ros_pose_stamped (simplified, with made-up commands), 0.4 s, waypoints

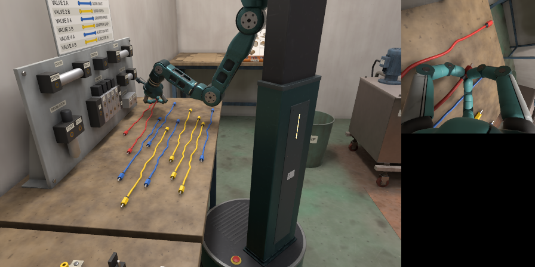R 548 174 848, 50 -44 -75, -28 -90 33, 9, tips 0 -16 137, 6 3 136, -14 8 136. Base. Camera -690 864 1290, 71 -56 -42, -62 -78 -2
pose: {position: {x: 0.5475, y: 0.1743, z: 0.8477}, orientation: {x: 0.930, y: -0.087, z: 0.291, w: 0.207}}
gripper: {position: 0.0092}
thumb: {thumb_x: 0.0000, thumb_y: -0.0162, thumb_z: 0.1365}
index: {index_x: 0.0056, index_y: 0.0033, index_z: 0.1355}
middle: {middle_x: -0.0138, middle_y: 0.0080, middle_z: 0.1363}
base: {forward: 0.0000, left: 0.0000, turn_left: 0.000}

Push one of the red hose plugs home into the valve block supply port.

pose: {position: {x: 0.4837, y: 0.1970, z: 0.8581}, orientation: {x: 0.923, y: 0.045, z: 0.335, w: 0.183}}
gripper: {position: 0.0000}
thumb: {thumb_x: 0.0000, thumb_y: -0.0088, thumb_z: 0.1311}
index: {index_x: 0.0035, index_y: 0.0022, index_z: 0.1348}
middle: {middle_x: -0.0043, middle_y: 0.0005, middle_z: 0.1273}
